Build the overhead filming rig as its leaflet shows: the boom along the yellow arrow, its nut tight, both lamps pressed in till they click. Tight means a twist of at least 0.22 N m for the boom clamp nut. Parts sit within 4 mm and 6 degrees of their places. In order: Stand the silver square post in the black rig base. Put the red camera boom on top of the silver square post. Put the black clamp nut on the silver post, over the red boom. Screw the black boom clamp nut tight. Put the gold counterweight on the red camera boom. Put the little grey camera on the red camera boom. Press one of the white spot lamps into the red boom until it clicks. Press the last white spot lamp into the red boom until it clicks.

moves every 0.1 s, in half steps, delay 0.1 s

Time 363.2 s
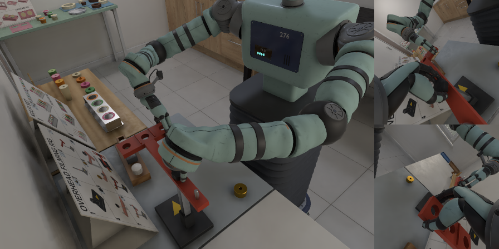C540 R465636402500600500555500417051t513508605i519571606m505571605e455612490 L480628351500600500555500416033t513483604i521437605m504437605e560595348

Rt500520497i500489499 L503496501500408500500t501506500i499494500m500495500
L503496501501402502500t500506500i499494500m501494500
L503496503501400502500i500496500m501496500
L502496504501400502500i501500500m501499500
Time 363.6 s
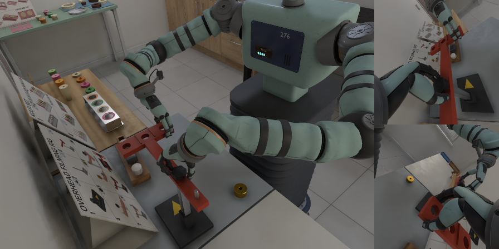C540 R465636402500600500555500417051t513508605i520571605m505571605e455612490 L480628351501600499594499465043t513488604i520432605m504432605e571596342

L500496504499400503500i500501500
L502496504501400502500
L502496504501400502500
L501496502500400500500
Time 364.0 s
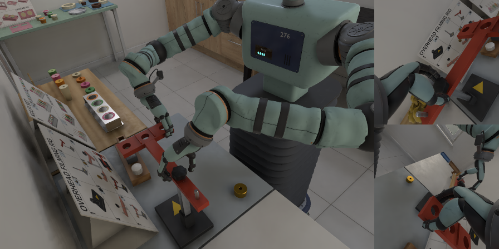C540 R465636402500600500555500417051t513508605i520571605m505571605e455612490 L480628351500600500587500549044t513489604i520432605m505432605e572587341

L501496502498400501500
L502496504497400499500
L502496504499402498500t500497500i500503500m500503500
L503496501499416498500t500492500i500508500m500509500
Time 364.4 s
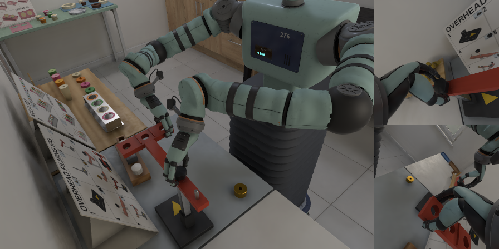C540 R465636402500600500555500417051t513508605i520571605m505571605e455612490 L480628352500600500530500596044t513489604i520432605m505432605e558580348

L503496501497434499500t500497500i500501500m500501499
L503494503497460499500t500488498i500505499m500505498
Lt502478495i499509498m500508497
L503496501t503471491i499514497m500513496
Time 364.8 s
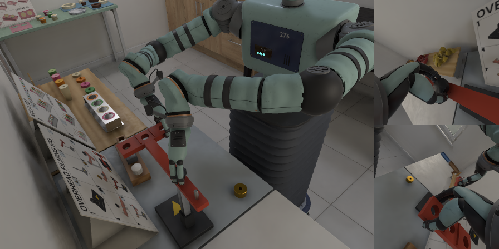C540 R465636402500600499555499417050t513508604i520571605m505571605e455612490 L480628352500600499498501600031t513482604i520438605m505439604e551576354

Lm500510497
L504496498500504500500t503471490i498515497m500512497
L504496498502526499500t503471490
L504498498502552499500
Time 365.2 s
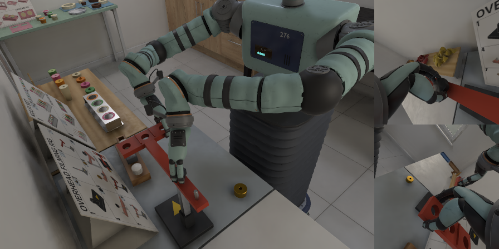C540 R465636402500600499555499417050t513508604i520571605m505571605e455612490 L480628352500600499506501600029t513482604i520439605m505441604e553577353

L504498498500576500500t503470489
L502498499500594500500
L502498499500602500500
L504498498501602502500
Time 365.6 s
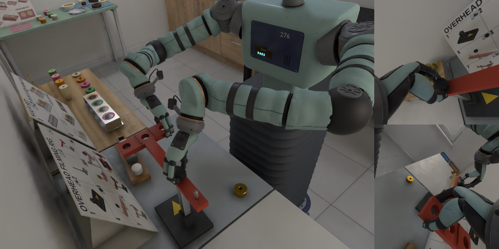C540 R466636402500600499555500417050t513508604i520571605m505571605e455612490 L480628352500600499566500575029t513481604i520439605m505440605e566585344

L503498501503602501500t502472490i499514496
L503498501500602500500
L502498499501602502500t502473491i498513497
L502498499501604502500
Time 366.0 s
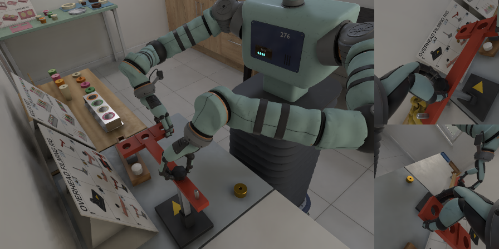C540 R465636402500600500555500417051t513508604i520571605m506571605e455612490 L480628351500600499598500518029t513481604i521439605m505440605e574590340

L502498499501602502500t502474491m500511496
L500498500500602500500t501475492
L501498502500602500500
L501498502503600501500
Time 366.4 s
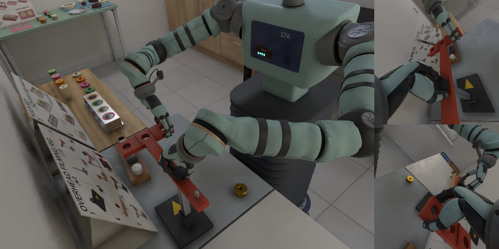C540 R466636402500600500555500417051t513508604i520571605m506571605e455612490 L480628351500600500577500437029t514481604i520439605m505440605e567595344

L501498502501586502500
L502498504500568500500t500481495i499510498m500508498
L503498503500538500500t500494499i500504499m500503499
L503498503498508501500t500501500i500499500m500499500
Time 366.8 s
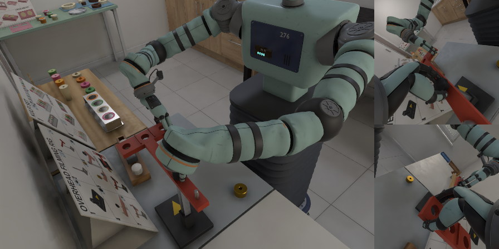C540 R465636402500600499555500417050t512508604i520571605m506571605e455612490 L479628351499600501538501407030t514481604i520438605m505440605e554592353

L504498500498476501500t500501500
L504498500500448500500t500501500i499498500m500498500
Rt502520497 L504498500500424500500t500502500i500498500m500498500
L505496502500408500500t500507500i500494500m500494500
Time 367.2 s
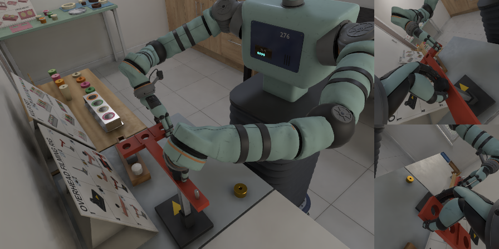C540 R465636402500600500555500417051t513508604i520571605m506571605e455612490 L479628351500600500561500421034t513483604i520436605m505438605e560594348

L505496502501402502500t500507500m500494500
L503496503501400502500t500505500i500497500
L502496504501400502500t499501500i500501500m500499500
L502496504501402502500i500501500
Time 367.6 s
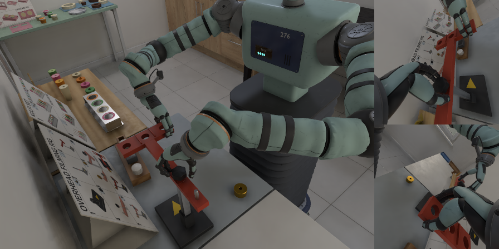C540 R466636402500600500555500417051t513508604i520571605m506571605e455612490 L480629351501600499599499484045t513490604i520431606m505432605e574593340

L502496504501402502500
L501494502499400503500
L499494503498398501500
L500496504500400500500
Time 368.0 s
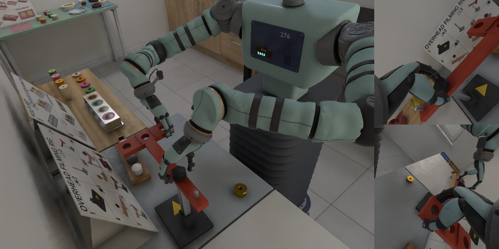C540 R465636402500600500555500417051t513508604i520571605m506571605e455612490 L480628351500600500576500564044t513489604i520432606m505432605e569584342

L502496504500400500500
L502496504499402498500t500497500i500503500m500502500
L502494504497414499500t500492500i500508500m500508500
L503494503497432499500t500497500i500502500m500501500
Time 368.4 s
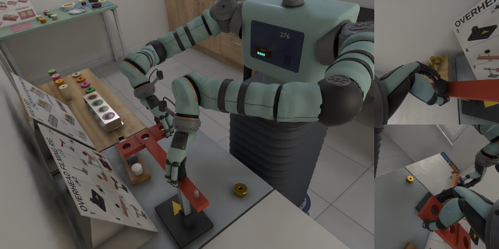C540 R465636402500600500555500417051t513508604i520571605m506571605e455612490 L480628352499600500515501599039t513487604i520435606m505435605e555577351

L503496503499462498500t501487498i499506499m500505499
Lt502478494i499509497m500509497
L503496501500498500500t503470490i498514496m500514495
Lm500511497
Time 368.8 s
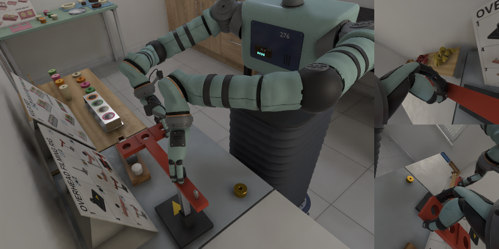C540 R465636402500600499555499417050t513508604i520571605m506571605e455612490 L480628352500600499498501600029t512481604i520439605m505440604e551575354

L504496498500504500500t504471490i499515497m499512497
L504496500500526500500
L503496501502552499500
L503498501502576499500
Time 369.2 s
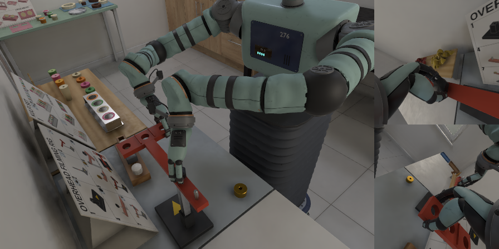C540 R465636402500600499555499417050t513508604i520571605m506571605e455612490 L480628352500600499512501599028t513481604i521439605m504440605e553576353

L504498500500592500500
L504498500500600500500t502473490i497514496m501511496
L503498501500602500500
L503498501501602502500t501474491i498514496
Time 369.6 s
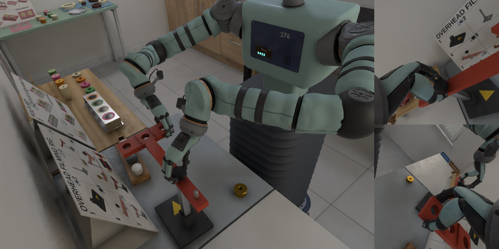C540 R465636402500600500555500417051t513508604i520571605m506571605e455612490 L480628352501600499579500562028t513481604i520439605m504440605e569585342

L503498501503602501500
L503498501502602499500
L503498501501602502500
L502498499501602502500t502475492i497513497m500511497
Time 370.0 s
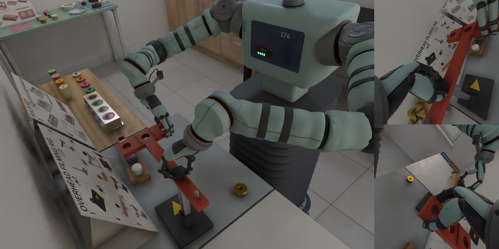C540 R466636402500600500555500417051t513508604i520571605m506571605e455612490 L480628352501600499600499499028t513481604i521439605m505440605e575590340

L502498499503602501500t502476493m500510497
L503498501502600499500
L501498502500598500500t501478493i498513497
L501498502501588502500
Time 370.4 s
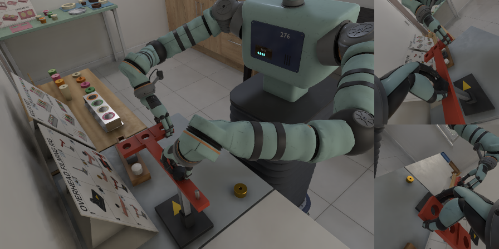C540 R466636402500600500555500417051t513508604i520571605m506571605e455612490 L480628351500600500571500430029t513480604i520439605m504440605e568595343

L502498504501570502500t500484496i499510498m501508498
L502498504500538500500t500494499i499503499m500503499
L503498503499506498500t500501500i500499500m500499500
L504498500499474498500t500501500i500498500
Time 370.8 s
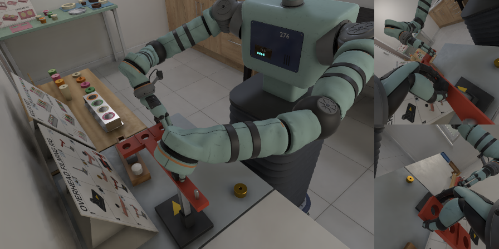C540 R465636402500600499555500417051t513508604i520571605m506571605e455612490 L479628351500600501538501408031t513482604i521438605m504439605e554592352

L504498500500448500500t500501500i500498500m500498500
L503498501498426501500t500502500i500498500m500498500
L503498501498408501500t500507500i499495500m500494500
L505496502501400502500t500508500i499495500m500493500
